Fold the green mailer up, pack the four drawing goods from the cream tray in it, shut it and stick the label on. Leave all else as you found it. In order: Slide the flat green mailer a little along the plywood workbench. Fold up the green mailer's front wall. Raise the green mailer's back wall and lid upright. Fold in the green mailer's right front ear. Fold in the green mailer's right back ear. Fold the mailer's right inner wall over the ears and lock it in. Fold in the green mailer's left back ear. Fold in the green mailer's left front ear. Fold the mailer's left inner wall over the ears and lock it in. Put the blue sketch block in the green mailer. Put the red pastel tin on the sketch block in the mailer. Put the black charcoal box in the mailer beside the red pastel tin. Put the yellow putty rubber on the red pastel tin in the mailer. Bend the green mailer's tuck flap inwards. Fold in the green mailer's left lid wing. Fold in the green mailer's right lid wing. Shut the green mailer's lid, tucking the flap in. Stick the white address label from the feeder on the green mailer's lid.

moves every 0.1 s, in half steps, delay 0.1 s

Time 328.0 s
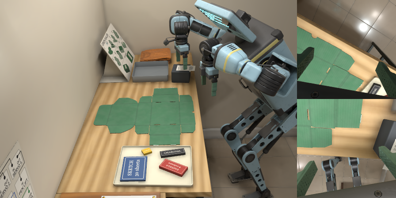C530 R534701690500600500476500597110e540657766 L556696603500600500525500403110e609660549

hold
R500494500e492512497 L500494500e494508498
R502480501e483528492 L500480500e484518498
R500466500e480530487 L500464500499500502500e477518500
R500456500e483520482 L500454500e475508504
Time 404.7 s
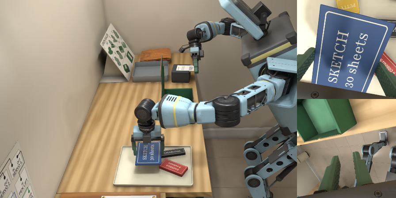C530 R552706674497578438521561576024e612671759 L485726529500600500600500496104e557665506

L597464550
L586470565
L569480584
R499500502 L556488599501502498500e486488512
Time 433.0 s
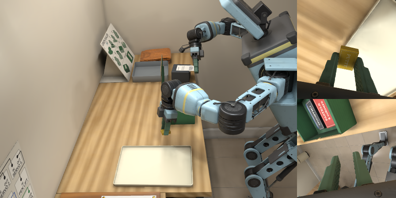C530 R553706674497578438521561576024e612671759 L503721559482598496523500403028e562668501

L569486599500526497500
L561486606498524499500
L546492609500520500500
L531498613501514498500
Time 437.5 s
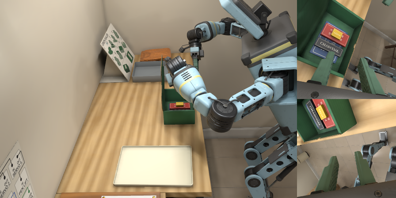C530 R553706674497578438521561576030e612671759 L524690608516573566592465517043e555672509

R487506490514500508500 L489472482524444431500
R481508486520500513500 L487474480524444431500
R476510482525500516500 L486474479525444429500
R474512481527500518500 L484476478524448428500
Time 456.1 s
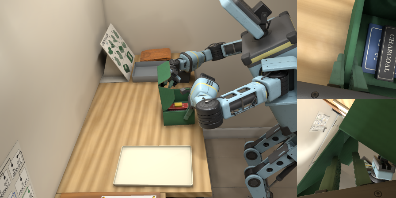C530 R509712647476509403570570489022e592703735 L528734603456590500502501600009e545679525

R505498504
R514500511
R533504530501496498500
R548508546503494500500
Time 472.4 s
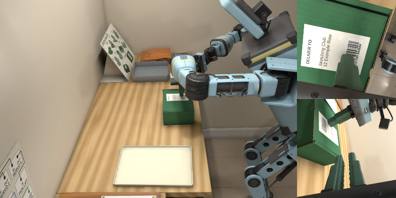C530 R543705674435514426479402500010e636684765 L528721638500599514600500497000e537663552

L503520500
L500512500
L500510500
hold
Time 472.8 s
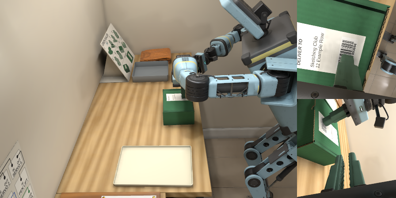C530 R543705674434514426479402500010e636684765 L530724637500599514600500497000e537664552

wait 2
R498500499500500500540 L500496500500500500540
R498500499500500500540 L500478497500500500540
R500500500500500500540 L498452486500500500540
R500500500500500500536 L500436467500500500540
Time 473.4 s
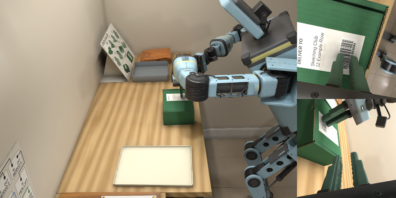C530 R543705674434514426479402500024e636684765 L530722637500599514600500497019e537663552

R500500500 L502440437500500500526
L501448408e520474410
L502452394e531478398
L502452397e535484406
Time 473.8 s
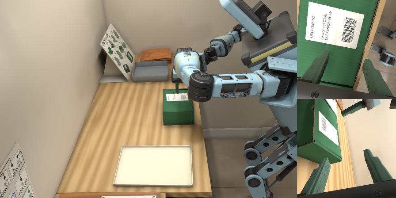C530 R543705674435514426479402500060e636684765 L530709624500599514600501497060e540657539

L502462417e532488427
L502474441
L501486468
hold
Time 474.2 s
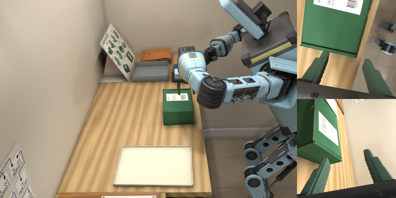C530 R543705674434514426479402500060e636684765 L530701606500599514600501497060e547655523

hold
hold
hold
hold
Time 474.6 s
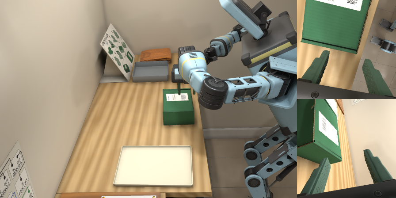C530 R543705674434514426479402500060e636684765 L530700605500599514600500497060e548655522

hold
hold
hold
hold
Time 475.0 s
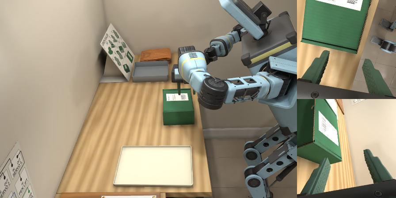C530 R543705674434514426479402500060e636684765 L530700605500599514600500497060e548655522

hold
hold
hold
hold
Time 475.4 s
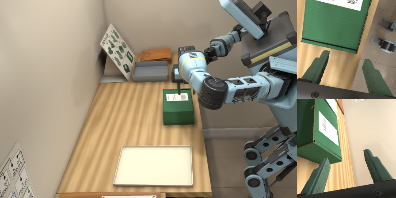C530 R543705674434514426479402500060e636684765 L530700605500599514600500497060e548655522

done
